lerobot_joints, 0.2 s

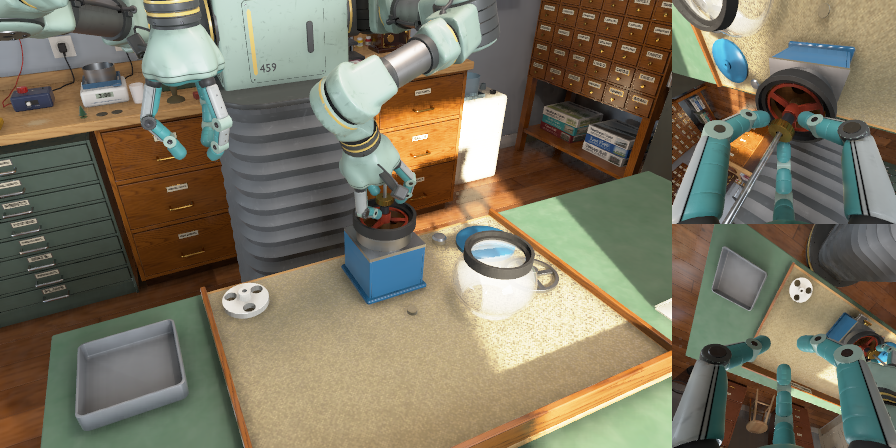R joints 111 40 -90 95 -119 128 98, 498 -224 1137, 0 0 -100, -5 100 0, 36, tips 0 -26 147, 22 13 147, -22 13 147. L joints 97 5 -105 79 -119 130 -29, 459 60 969, -28 38 -88, 53 -71 -47, 38, tips 0 27 146, 23 -13 147, -24 -14 146. Torso joints 380. Base. Camera 1120 -246 1393, -80 26 -55, 33 94 -3
{"right_j1.pos": 110.6, "right_j2.pos": 40.5, "right_j3.pos": -89.6, "right_j4.pos": 95.0, "right_j5.pos": -118.7, "right_j6.pos": 127.9, "right_j7.pos": 97.7, "right_grip.pos": 25, "right_thumb_x.pos": 0.0, "right_thumb_y.pos": -26.2, "right_thumb_z.pos": 146.7, "right_index_x.pos": 22.3, "right_index_y.pos": 12.7, "right_index_z.pos": 146.6, "right_middle_x.pos": -22.3, "right_middle_y.pos": 12.8, "right_middle_z.pos": 146.6, "left_j1.pos": 96.7, "left_j2.pos": 5.2, "left_j3.pos": -105.4, "left_j4.pos": 78.6, "left_j5.pos": -119.0, "left_j6.pos": 130.1, "left_j7.pos": -29.0, "left_grip.pos": 27, "left_thumb_x.pos": 0.0, "left_thumb_y.pos": 26.6, "left_thumb_z.pos": 146.2, "left_index_x.pos": 23.4, "left_index_y.pos": -13.5, "left_index_z.pos": 146.8, "left_middle_x.pos": -23.9, "left_middle_y.pos": -14.1, "left_middle_z.pos": 146.4, "t1.pos": 379.9, "forward.pos": 0.0, "left.pos": 0.0, "turn_left.pos": 0.0}

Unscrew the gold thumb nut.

{"right_j1.pos": 110.5, "right_j2.pos": 40.4, "right_j3.pos": -89.5, "right_j4.pos": 95.0, "right_j5.pos": -118.8, "right_j6.pos": 127.8, "right_j7.pos": 97.7, "right_grip.pos": 25, "right_thumb_x.pos": 0.0, "right_thumb_y.pos": -26.2, "right_thumb_z.pos": 146.7, "right_index_x.pos": 22.7, "right_index_y.pos": 12.8, "right_index_z.pos": 146.7, "right_middle_x.pos": -22.6, "right_middle_y.pos": 12.9, "right_middle_z.pos": 146.7, "left_j1.pos": 100.0, "left_j2.pos": 3.6, "left_j3.pos": -108.5, "left_j4.pos": 89.4, "left_j5.pos": -123.5, "left_j6.pos": 125.2, "left_j7.pos": -43.7, "left_grip.pos": 27, "left_thumb_x.pos": 0.0, "left_thumb_y.pos": 26.4, "left_thumb_z.pos": 146.1, "left_index_x.pos": 24.2, "left_index_y.pos": -14.0, "left_index_z.pos": 146.0, "left_middle_x.pos": -23.7, "left_middle_y.pos": -13.9, "left_middle_z.pos": 146.3, "t1.pos": 380.2, "forward.pos": 0.2, "left.pos": -0.1, "turn_left.pos": 0.0}
